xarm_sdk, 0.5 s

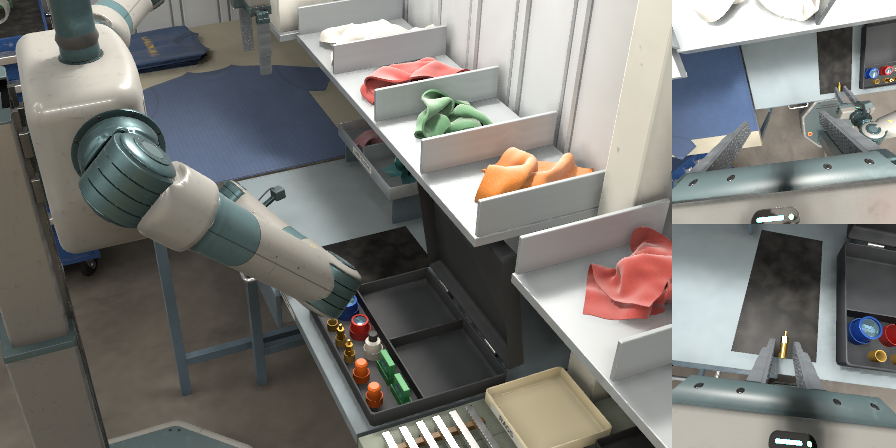R 421 121 24, 52 0 -85, 0 -100 0, 32. L 439 407 417, 0 0 -100, 0 -100 0, 128. Base. Camera 7 -1286 1191, 28 77 -58, 94 -35 -2
right.set_servo_cartesian([420.7, 120.8, 24.5, 179.8, -31.3, 0.3])
right.set_gripper_position(213)
left.set_servo_cartesian([438.8, 407.4, 416.7, 179.9, 0.1, 0.0])
left.set_gripper_position(850)
base.move(0.0, 0.0, 0.0)

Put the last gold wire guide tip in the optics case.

right.set_servo_cartesian([428.8, 120.8, 22.6, 180.0, -6.2, 0.2])
left.set_servo_cartesian([438.8, 407.2, 416.8, 179.9, 0.1, 0.0])
base.move(0.1, 0.0, 0.0)
